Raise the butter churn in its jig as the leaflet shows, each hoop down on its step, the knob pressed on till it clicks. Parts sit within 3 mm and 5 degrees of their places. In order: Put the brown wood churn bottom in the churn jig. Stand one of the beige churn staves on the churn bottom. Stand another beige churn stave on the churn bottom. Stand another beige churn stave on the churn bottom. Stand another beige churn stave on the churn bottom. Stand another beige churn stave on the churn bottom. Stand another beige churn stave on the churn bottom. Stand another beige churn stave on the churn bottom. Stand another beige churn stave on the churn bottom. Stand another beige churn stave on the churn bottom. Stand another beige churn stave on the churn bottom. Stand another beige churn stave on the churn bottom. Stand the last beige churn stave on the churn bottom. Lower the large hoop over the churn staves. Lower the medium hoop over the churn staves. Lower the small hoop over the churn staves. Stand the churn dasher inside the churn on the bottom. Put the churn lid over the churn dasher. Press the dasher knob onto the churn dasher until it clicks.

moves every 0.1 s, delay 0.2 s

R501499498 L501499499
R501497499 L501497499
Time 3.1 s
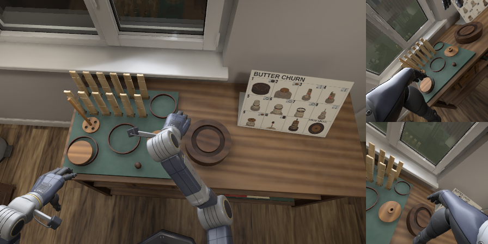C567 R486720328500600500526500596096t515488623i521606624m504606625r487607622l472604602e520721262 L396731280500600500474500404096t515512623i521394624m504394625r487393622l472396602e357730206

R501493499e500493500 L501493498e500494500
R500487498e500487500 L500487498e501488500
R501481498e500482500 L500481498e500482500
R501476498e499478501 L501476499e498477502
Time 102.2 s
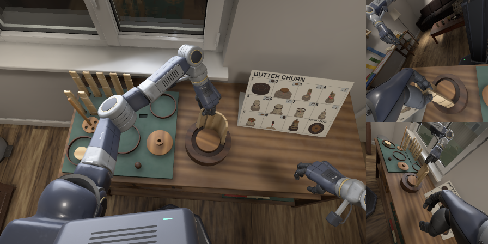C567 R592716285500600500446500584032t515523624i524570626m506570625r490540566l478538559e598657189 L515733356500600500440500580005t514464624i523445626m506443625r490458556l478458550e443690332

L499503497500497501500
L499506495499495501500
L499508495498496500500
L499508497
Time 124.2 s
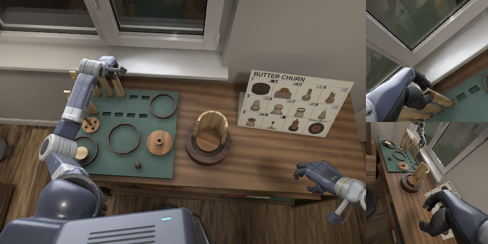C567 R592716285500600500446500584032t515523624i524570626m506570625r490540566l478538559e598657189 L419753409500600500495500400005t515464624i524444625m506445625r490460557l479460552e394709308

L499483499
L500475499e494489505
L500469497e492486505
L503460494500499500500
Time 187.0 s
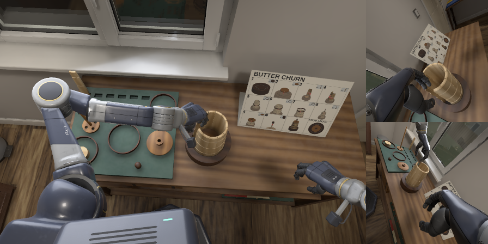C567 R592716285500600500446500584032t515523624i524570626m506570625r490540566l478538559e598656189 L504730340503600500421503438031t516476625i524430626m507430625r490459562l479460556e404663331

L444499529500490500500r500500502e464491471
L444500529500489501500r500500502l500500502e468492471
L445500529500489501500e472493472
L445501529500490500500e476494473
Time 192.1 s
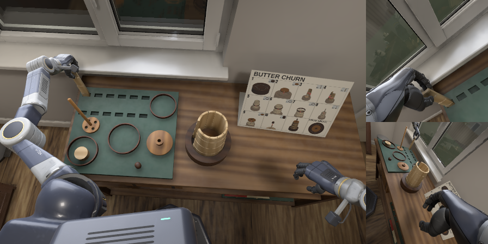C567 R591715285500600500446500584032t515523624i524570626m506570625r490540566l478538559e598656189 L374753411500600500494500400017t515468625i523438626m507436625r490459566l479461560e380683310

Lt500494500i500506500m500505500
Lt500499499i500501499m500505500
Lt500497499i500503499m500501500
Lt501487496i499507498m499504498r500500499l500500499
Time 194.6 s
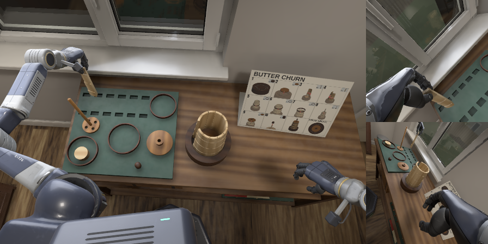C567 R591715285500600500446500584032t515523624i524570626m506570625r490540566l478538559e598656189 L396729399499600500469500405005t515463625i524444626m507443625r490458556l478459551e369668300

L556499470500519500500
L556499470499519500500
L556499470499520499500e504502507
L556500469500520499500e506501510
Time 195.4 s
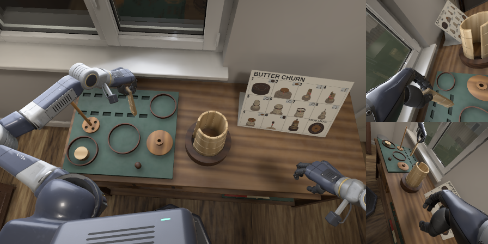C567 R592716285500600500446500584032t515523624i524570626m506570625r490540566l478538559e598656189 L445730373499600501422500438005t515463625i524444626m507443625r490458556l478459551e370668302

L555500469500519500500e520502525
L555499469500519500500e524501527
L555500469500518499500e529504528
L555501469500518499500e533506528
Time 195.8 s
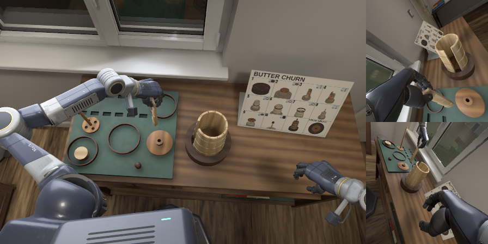C567 R592716285500600500446500584032t515523624i524570626m506570625r490540566l478538559e598656189 L470730360499600500407500463005t515463625i524444626m507443625r490458556l478459551e378669312

L554501469500518500500e537505528
L550502472500517500500e540504526
L540504481500511499500e533505519
L527506490500505499500
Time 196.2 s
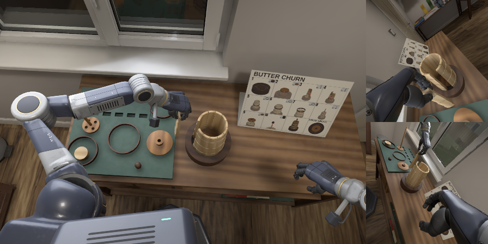C567 R592716285500600500446500584032t515523624i524570626m506570625r490540566l478538559e598656189 L494731347499600500401499490005t515463625i524444626m507443625r490458556l478459551e392670324

L512504496
hold
L498499500
hold
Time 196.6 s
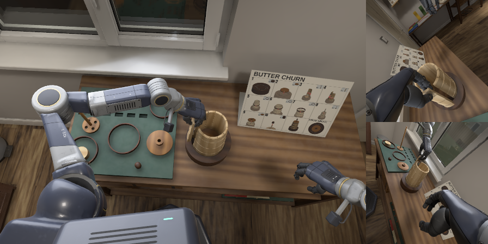C567 R592716285500600500446500584032t515523624i524570626m506570625r490540566l478538559e598656189 L504733344500600500400500497005t515463625i524444626m507443625r490458556l478459551e403672330

hold
hold
L499499499500501500500
L499499499i497514494
hold
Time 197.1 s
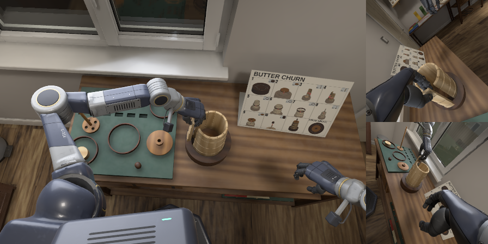C567 R592716285500600500446500584032t515523624i524570626m506570625r490540566l478538559e598656189 L504733344500600500400500497005t515463625i524444626m507443625r490458556l478459551e403672330

hold
hold
hold
L498500500
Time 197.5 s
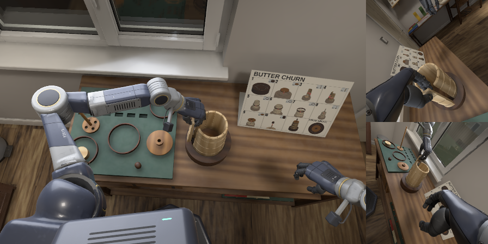C567 R592716285500600500446500584032t515523624i524570626m506570625r490540566l478538559e598656189 L504733344500600500400500498005t515463625i524444626m507443625r490458556l478459551e403672330

hold
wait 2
L502500499500495499500
L506500499500491498500
L508500498500493498500
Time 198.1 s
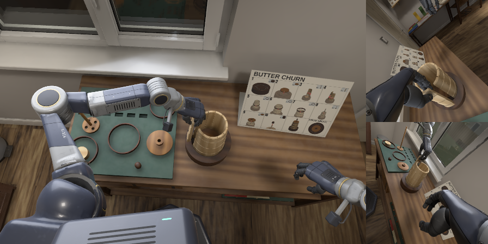C567 R592716285500600500446500584032t515523624i524570626m506570625r490540566l478538559e598656189 L504733344500600500400500497005t515463625i524444626m507443625r490458556l478459551e403672330

L508500498500495499500
L507501499500497501500
L506501499500499502500
L504503500500500502500
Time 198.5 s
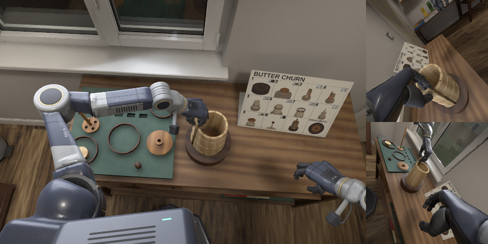C567 R592716285500600500446500584032t515523624i524570626m506570625r490540566l478538559e598656189 L508733344502600500401502487005t515463625i524444626m507443625r490458556l478459551e404672331

L503504500500500502500t505476490e510496504
L501505499
L500504499
L498505499500500498500
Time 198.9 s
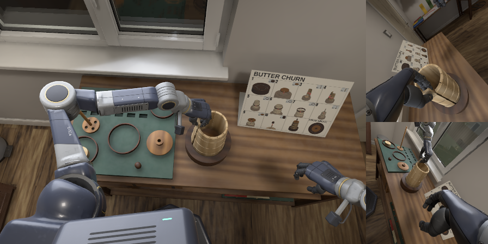C567 R592716285500600500446500584032t515523624i524570626m506570625r490540566l478538559e598657189 L510735344498600499401498486005t515463625i524444626m507443625r490458556l478459551e409670332

L498505499
hold
hold
hold
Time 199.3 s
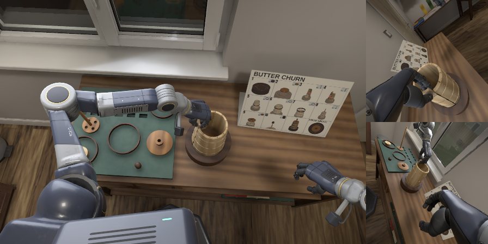C567 R592716285500600500446500584032t515523624i524570626m506570625r490540566l478538559e598656189 L510737344500600499401500486005t515463625i524444626m507443625r490458556l478459551e408672332

L498503499500500499500
L497507499
L497508499
L498506499
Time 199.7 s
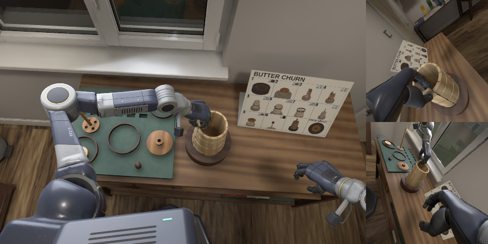C567 R592716285500600500446500584032t515523624i524570626m506570625r490540566l478538559e598656189 L510739344501600499401501486005t515463625i524444626m507443625r490458556l478459551e408673332

L498506499
L498505500
L499503500
hold
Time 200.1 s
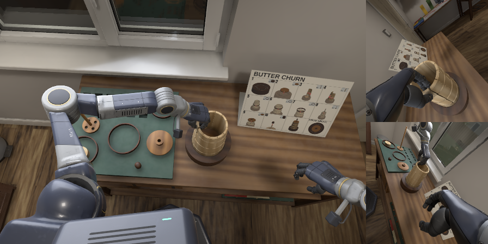C567 R592716285500600500446500584032t515523624i524570626m506570625r490540566l478538559e598657189 L509742344501600499401501486005t515463625i524444626m507443625r490458556l478459551e407675331

hold
L498501499
hold
hold
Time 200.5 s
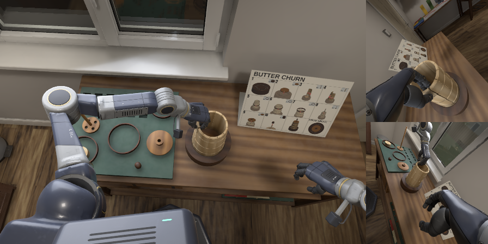C567 R592716285500600500446500584032t515523624i524570626m506570625r490540566l478538559e598657189 L510742344501600499401501486005t515463625i524444626m507443625r490458556l478459551e407675331

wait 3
Lt503486495i498508497m499506497
L498500500t500499500i500501500m500501500
Lt500501500i500499500m500499500
L499499500t500502500i500497500m500497500
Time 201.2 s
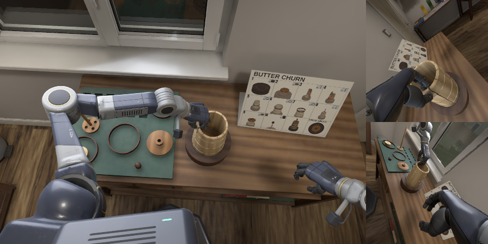C567 R592716285500600500446500584032t515523624i524570626m506570625r490540566l478538559e598657189 L510742344501600499401501486005t515463625i524444626m507443625r490458556l478459551e407675331

L499490499t500503500i500496500m500496500
L499478499t500506499i500492499m500493499r500501502l500501502e499487501
L497468499500496499500t500511499i500488499m500488500r500501504e495479500
L495464499500490499500m500492500l500502505e493473499
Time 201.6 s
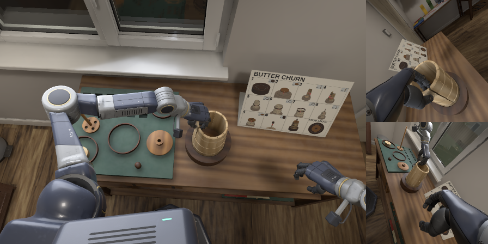C567 R592716285500600500446500584032t515523624i524570626m506570625r490540566l478538559e598657189 L509740344501600499401501486011t515466625i524441626m507440625r490458556l478459551e407675331

L491466499500481500500t500506500i500494500r500501506l500501503e494470498
L489471500500474500500e495471497
L490478500500476500500r500501505l501500502e496476497
L492485499500482500500r500500502
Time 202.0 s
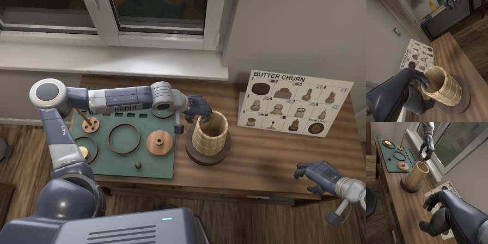C567 R592715285500600500446500584032t515523624i524570626m506570625r490540566l478538559e598656189 L508726344501600499404501471031t515476624i524430625m507430625r490459561l478461555e404663331

L495491500500490500500r500500502
Ll500500502
hold
Ll500500502
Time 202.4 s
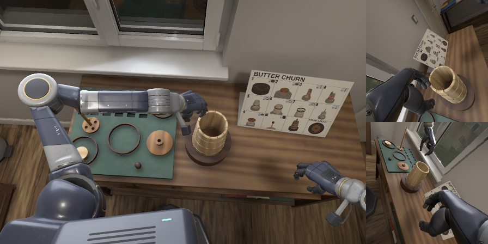C567 R592716285500600500446500584032t515523624i524570626m506570625r490540566l478538559e598656189 L505719344502600500416502446032t515477624i524430625m507430625r490460565l479461557e403656330

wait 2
L499500498
hold
L499500498
hold
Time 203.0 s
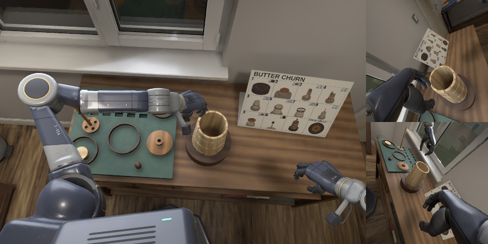C567 R592716285500600500446500584032t515523624i524570626m506570625r490540566l478538559e598656189 L504719344502600500416501446032t515477624i524430625m507430625r490460566l479461559e403656330

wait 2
B498503501
B493513506
B486526513
B479538519
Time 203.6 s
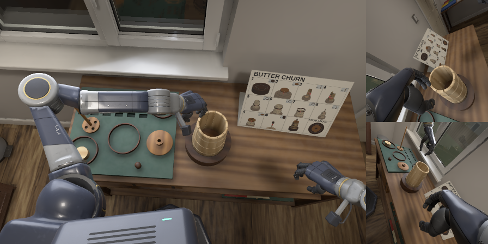C567 R592716285500600500446500584032t515523624i524570626m506570625r490540566l478538559e598656189 L504719344501600500416501446032t515477624i524430625m507430625r490460566l479461559e403656330

B474545523
B471549524
B472548524
B476542521
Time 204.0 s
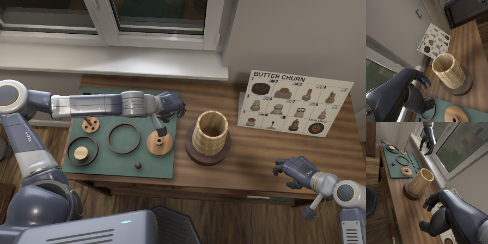C567 R571716289500600500441500581032t515523624i524570626m506570625r490540566l478538559e582656193 L481719343501600500419501442032t515477624i524430625m507430625r490460566l479461559e379656323

B482532516
B489519510
hold
hold
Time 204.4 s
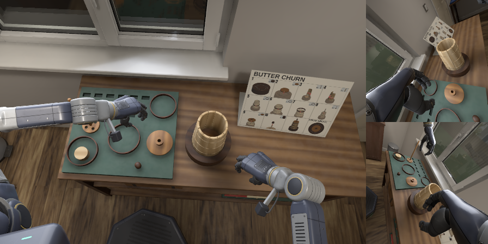C567 R544715291501600500436501577032t515523624i524570626m506570625r490540566l478538559e563656197 L451719340502600500423502437032t515477624i524430625m507430625r490460566l479461559e353656314

hold
hold
hold
hold
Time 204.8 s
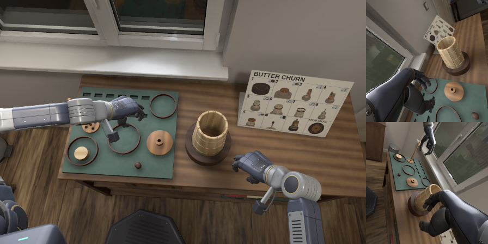C567 R544716292500600499436500577032t515523624i524570626m506570625r490540566l478538559e562656198 L451719340501600500423501436032t515477624i524430625m507430625r490460566l479461559e351656313

hold
hold
hold
hold
